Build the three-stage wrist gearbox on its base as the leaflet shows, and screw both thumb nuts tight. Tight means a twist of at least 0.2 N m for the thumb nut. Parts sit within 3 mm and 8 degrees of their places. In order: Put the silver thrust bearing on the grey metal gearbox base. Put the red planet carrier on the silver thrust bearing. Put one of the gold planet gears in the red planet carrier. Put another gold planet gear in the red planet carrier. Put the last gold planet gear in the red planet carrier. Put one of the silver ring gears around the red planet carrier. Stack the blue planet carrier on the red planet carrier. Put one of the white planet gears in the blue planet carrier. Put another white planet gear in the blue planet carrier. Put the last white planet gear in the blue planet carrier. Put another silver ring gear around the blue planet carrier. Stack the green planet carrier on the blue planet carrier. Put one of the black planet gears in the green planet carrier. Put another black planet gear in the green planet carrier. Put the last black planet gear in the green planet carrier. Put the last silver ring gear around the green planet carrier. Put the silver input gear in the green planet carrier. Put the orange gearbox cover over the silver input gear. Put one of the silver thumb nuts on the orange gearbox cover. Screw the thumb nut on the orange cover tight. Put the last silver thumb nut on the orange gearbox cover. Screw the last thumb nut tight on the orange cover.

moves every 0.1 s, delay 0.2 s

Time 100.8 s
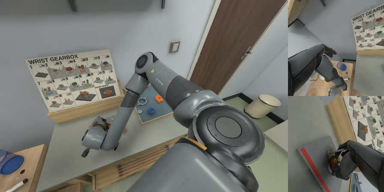C544 R441639324524590537429490570006t516530608i525560609m506545564r486543556e505547336 L390540277500600500589500454096t517513622i529394623m506393625r482393621e386522186 E462545

Ri500506500m500499505r500498504
Rt501498500m500498507r500499505
Rm500498507r500500507
Rt501501500m500500506r500499506
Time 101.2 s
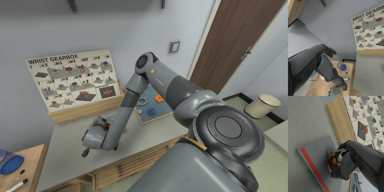C544 R441639324524590537429490570013t516525607i526565609m506545566r487541558e505547336 L390540277500600500589500454096t517513622i529394623m506393625r482393621e386522186 E462545

R500492500m500500504r500499505
R500482500
R500471500m500500502r500500502e507481502
R500464500e509477502
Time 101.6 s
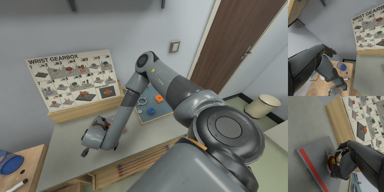C544 R441637324524590537429490570013t517526608i526567609m506544573r487540565e505546336 L390540277500600500589500454096t517513622i529394623m506393625r482393621e386522186 E462545

R500466500e508478501
R500473500
R500485500
hold
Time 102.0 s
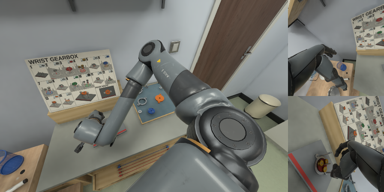C544 R441623324524590537429490570012t517526608i526567609m506544575r487540567e509537337 L390540278500600500589500454096t517513622i529394623m506393625r482393621e386522187 E462545

hold
R500500500
Rt500499502i500502503m500500502
Rt499491510i501512512m500502516
Rt499479515i502527515m500518537
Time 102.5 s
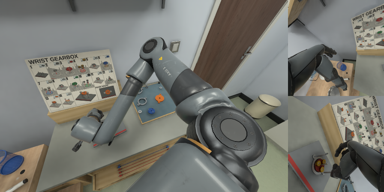C544 R441620323524590537429490570012t517526608i526567609m506544575r487540567e510535337 L390540277500600500589500454096t517513622i529394623m506393625r482393621e386522186 E462545

Rt500466512i503531511m500550546
Rt501472506i502524503m500559533
Rt501481500m500542513
Ri501506498m500523501
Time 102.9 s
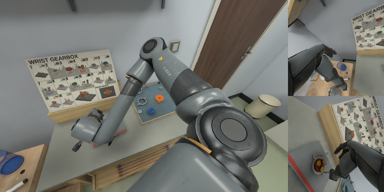C544 R441620323524590537429490570052t516507622i528592625m506559611r487540567e510535338 L390540277500600500589500454096t517513622i529394623m506393625r482393621e386522186 E462545

Rt500497499
hold
hold
Rt500499500
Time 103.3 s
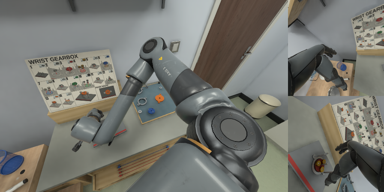C544 R441620323524590537429490570096t517488622i529605624m506605625r487540567e510535338 L390540277500600500589500454096t517513622i529394623m506393625r482393621e386522186 E462545

R500499500
R501491501499500501500
R502480502498500502500
R507472507497501502500
R513468513496501502500e533479504
